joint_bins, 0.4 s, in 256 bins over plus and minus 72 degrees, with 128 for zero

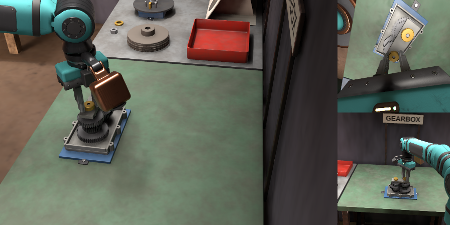R joints 19 -6 106 0 80 65, 568 -175 956, 0 0 -100, 99 10 0, 26. Camera 378 -986 1563, 35 70 -62, 89 -46 -1

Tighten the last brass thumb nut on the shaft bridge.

128 128 128 128 128 206 0
